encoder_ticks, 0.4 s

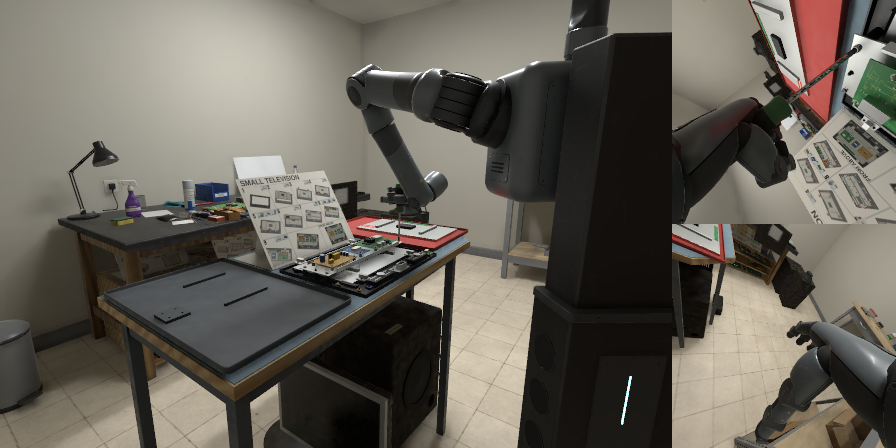R joints 81 120 -105 114 109 -28 -12, 469 -515 183, 0 0 -100, 98 21 0, 96, tips 17 -26 116, 31 121 114, 6 122 115, -20 122 111. L joints 99 59 -141 120 9 -90 59, 568 317 176, 35 92 -16, -91 37 18, 0, tips 23 -35 94, 25 -44 67, 6 -41 66, -13 -37 60. Torso joints 731. Base. Camera -684 453 370, 98 2 -22, 1 -100 -1
2974,3409,854,3348,3283,1724,1908,96,17,-26,116,31,121,114,6,122,115,-20,122,111,3171,2717,440,3417,2153,1029,2719,0,23,-35,94,25,-44,67,6,-41,66,-13,-37,60,731,0,0,2048

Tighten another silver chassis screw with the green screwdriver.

2975,3410,855,3348,3283,1721,1908,96,16,-30,114,30,121,114,6,122,115,-20,122,111,3099,2844,478,3407,1871,1187,2647,0,23,-36,94,25,-45,64,6,-39,60,-13,-39,59,729,0,0,2048
